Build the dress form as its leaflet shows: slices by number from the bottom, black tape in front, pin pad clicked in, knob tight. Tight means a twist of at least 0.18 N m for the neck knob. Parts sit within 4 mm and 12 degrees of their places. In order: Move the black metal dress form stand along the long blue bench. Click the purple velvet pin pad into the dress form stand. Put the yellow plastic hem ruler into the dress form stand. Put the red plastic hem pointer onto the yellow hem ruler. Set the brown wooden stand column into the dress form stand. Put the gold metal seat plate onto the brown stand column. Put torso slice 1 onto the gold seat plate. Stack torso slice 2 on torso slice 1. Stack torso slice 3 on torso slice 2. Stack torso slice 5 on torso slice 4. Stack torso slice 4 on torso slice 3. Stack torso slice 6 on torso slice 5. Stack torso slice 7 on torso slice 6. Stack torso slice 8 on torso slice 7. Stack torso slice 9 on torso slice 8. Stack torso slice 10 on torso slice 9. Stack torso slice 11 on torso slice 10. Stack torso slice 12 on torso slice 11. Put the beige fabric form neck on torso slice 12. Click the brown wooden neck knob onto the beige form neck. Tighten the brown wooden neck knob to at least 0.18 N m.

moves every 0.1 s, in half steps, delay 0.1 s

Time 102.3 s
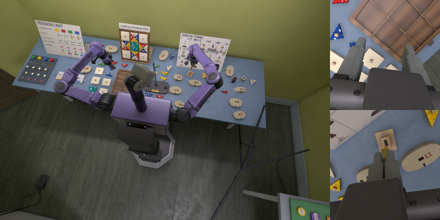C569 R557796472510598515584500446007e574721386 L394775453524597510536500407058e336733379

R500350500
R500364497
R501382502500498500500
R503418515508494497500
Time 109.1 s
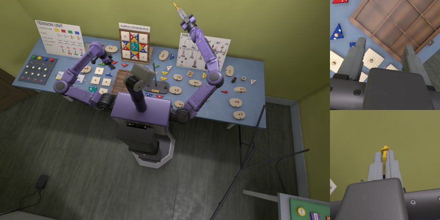C569 R520695506442473577576447539007e573712382 L394775453524597510536500407058e336733379

R476478473520486493500
R481484477517488496500
R488490486
hold
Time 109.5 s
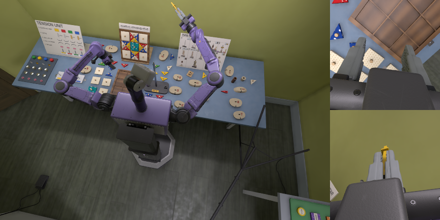C569 R517692502437468571572442538007e574713383 L394775453524597510536500407058e336733379

hold
hold
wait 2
Re503508500
hold
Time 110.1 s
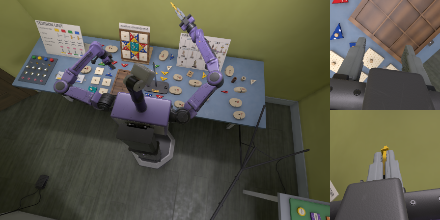C569 R516692502436467569571441538007e574714383 L394775453524597510536500407058e336733379

hold
hold
hold
hold
R515520482489500498500
